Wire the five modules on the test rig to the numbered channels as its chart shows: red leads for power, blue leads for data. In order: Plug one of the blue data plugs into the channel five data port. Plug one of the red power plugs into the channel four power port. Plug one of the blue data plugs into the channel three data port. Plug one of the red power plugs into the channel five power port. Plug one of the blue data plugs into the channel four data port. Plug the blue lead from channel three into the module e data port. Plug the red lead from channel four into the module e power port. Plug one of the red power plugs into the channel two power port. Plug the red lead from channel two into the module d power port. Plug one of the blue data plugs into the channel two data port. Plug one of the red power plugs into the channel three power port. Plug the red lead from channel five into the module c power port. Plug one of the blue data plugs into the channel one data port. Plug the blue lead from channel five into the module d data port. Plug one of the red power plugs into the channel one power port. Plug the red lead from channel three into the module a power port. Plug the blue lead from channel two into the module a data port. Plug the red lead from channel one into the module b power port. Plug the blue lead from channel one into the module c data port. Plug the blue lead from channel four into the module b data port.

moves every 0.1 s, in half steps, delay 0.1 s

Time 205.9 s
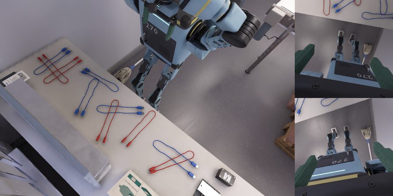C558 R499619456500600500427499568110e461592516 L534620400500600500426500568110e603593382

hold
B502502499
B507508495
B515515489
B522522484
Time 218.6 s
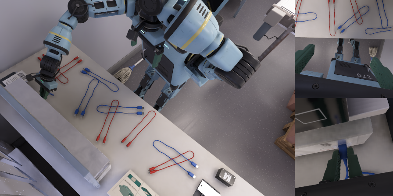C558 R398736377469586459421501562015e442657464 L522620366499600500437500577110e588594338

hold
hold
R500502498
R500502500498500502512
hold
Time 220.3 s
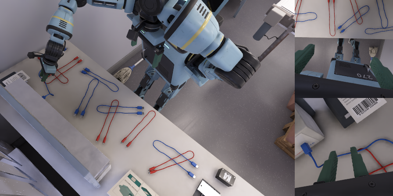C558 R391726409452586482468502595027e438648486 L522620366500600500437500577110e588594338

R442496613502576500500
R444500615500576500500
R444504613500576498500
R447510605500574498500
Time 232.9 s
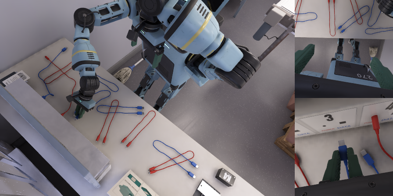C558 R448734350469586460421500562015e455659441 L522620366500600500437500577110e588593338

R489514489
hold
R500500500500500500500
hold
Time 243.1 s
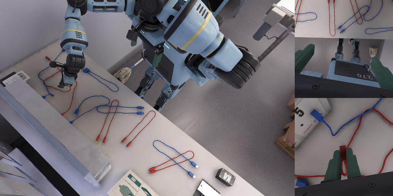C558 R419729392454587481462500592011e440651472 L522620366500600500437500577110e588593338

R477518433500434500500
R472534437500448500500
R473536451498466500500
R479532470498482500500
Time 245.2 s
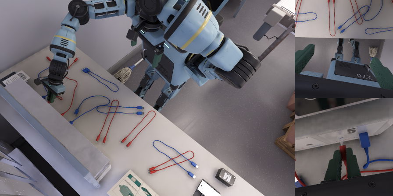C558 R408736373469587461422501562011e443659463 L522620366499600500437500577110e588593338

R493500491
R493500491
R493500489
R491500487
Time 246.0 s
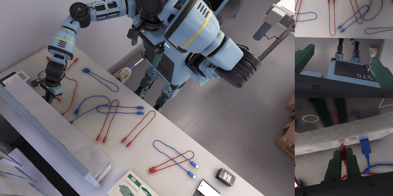C558 R406736371470588462422500562011e445661459 L522620367499600500437500577110e588593338

R486500480
R498502498498500502500
hold
R498502498498500502500
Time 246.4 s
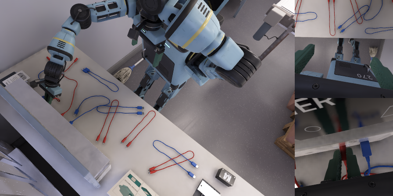C558 R406736370470588462422500563011e445661459 L522620366499600500437500577110e588593338

hold
hold
hold
R500500498498500502500
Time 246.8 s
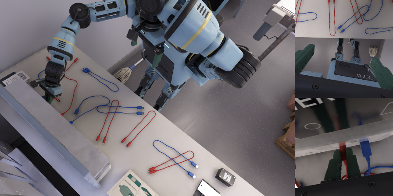C558 R406736370470587462422500563011e445661459 L522620366499600500437500577110e588593338

R500500498498500502516
R500500500
hold
hold
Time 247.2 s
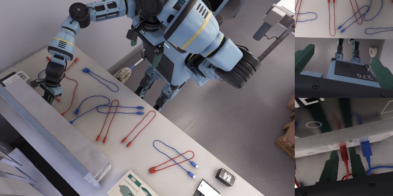C558 R406736370469587461422500563027e444661460 L522620366499600500437500577110e588593338

R502498502
R509486511
R516470522500502500500
R528458541500510500500
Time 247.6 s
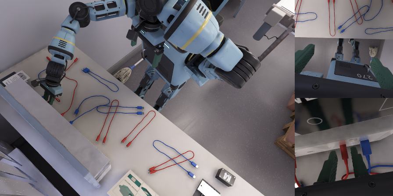C558 R407734372469587461422500563027e443658463 L522620366499600500437500577110e588593338

R540458560500522500500
R550472579500540498500e483480567
R555490592500556498500e488500561
R556502598500566500500e491502547
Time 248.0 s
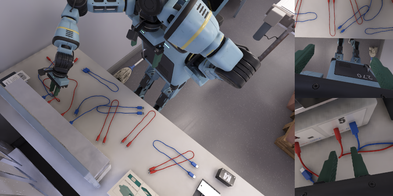C558 R416726386462587468438501578027e439653477 L522620366499600500437500577110e588593338

R558502600498570500500e495498534
R562504605500572500500
R562502607500572500500
R562504607500572498500
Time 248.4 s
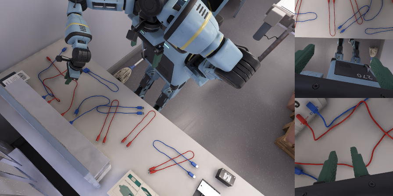C558 R429726408450586490484502599027e438653483 L522620366499600500437500577110e588593338

R560508605502572498500e499504512
R555514594502570498500e500504504
R548524581502566500500e500516504
R531536553502550500500
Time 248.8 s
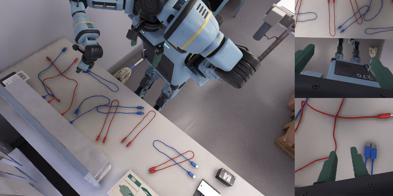C558 R441728429453587516534502594027e438655486 L522620366499600500437500577110e588593338

R512540521500530498500
R504528504500514498500
hold
hold
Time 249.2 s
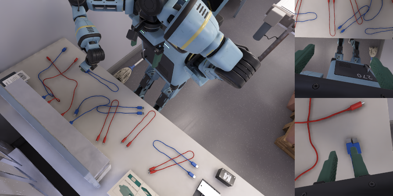C558 R444734434457587525552502585027e438659485 L522620366500600500437500577110e588593338

hold
R511516493502502500497
R521530488502502498500
R525538488
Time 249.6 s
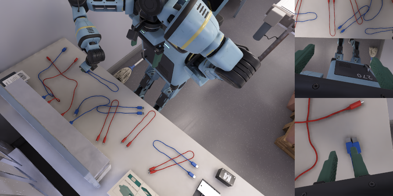C558 R446737433457587526553501585024e439661482 L522620366499600500437500577110e588593338

R521538492
R512536497502500500500
R504528500502500500507
R502516502
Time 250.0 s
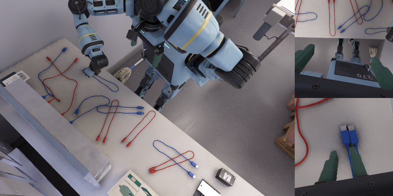C558 R449744431458586527553499585025e440666478 L522620366499600500437500577110e588593338

R503506506498500500509
R505502509
R505500509500500500508
R505500509
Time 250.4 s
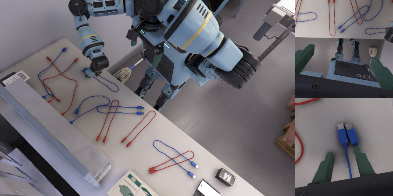C558 R450745433458587526553500585047e440666479 L522620366499600500437500577110e588593338

R505500507
R504498504
R500494502
R498486500
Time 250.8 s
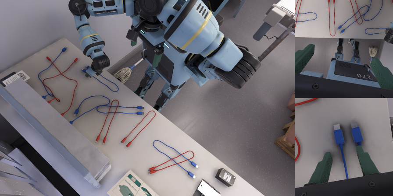C558 R451745434458587527553500585048e440666480 L522620366499600500437500577110e588593338

R498478500500500500488
R489468505
R481464508500500500482
R479470510
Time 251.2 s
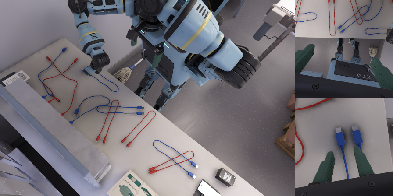C558 R449740434458587527553500585029e439662483 L522620366499600500437500577110e588593338

R481478508
R487488505
hold
hold
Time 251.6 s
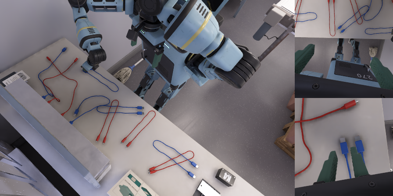C558 R446736436458587527553500585027e439660485 L522620366499600500437500577110e588593338

R494512503
R487524507500500498497
R485534507
R489538505
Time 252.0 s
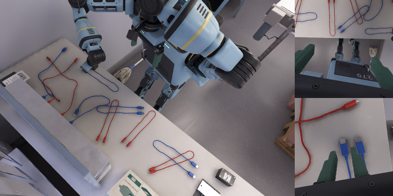C558 R444739437458587527553499585027e439662486 L522620366499600500437500577110e588593338

R496534504
R500526500498500500500
R500514500e500500496
hold
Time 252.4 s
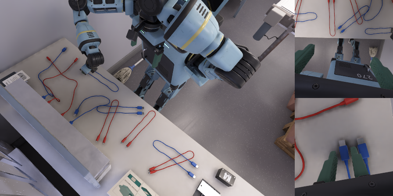C558 R443746437459587527553499585024e439665486 L522620366499600500437500577110e588593338

hold
R500500500500500500476
hold
hold
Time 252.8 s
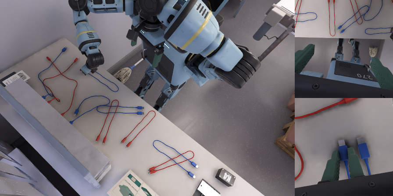C558 R443746437459587526553500585015e439664486 L522620366499600500437500577110e588593338

hold
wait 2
R500478500500494500500
R501456494500488500500
R495444467500472500500
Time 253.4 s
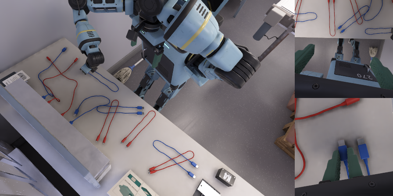C558 R443741437458587524550500587015e439662487 L522620366499600500437500577110e588593338

R488446437502454500500
R482458404502440502500
R478476383500434502500
R476486375500432500500
